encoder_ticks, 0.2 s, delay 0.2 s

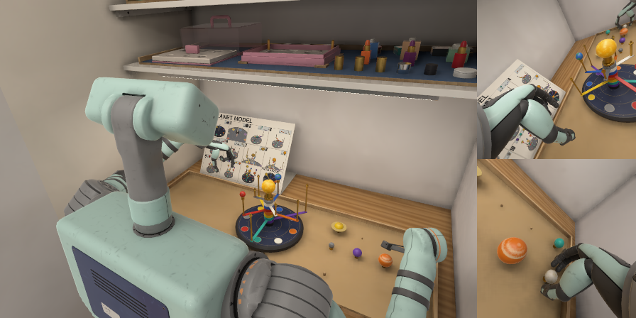R joints 22 29 13 96 51 -98 38, 522 -412 34, 0 0 -100, 98 -21 0, 34, tips 13 15 104, 20 62 105, 5 63 105. L joints 47 51 -14 98 102 -101 40, 531 235 196, -9 -15 -99, -87 50 0, 32, tips 13 -9 105, 13 -69 105, 5 -36 63. Torso joints 300. Base. Camera -220 -345 737, 72 50 -48, 54 -84 -6
2301,2374,2192,3137,2626,931,2486,34,13,15,104,20,62,105,5,63,105,2578,2623,1889,3166,3212,897,2498,32,13,-9,105,13,-69,105,5,-36,63,300,0,0,2048

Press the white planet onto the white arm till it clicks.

2302,2376,2193,3137,2628,930,2485,22,12,22,104,20,57,105,5,56,105,2578,2623,1889,3166,3212,897,2498,32,13,-9,105,13,-70,105,5,-36,63,300,0,0,2048
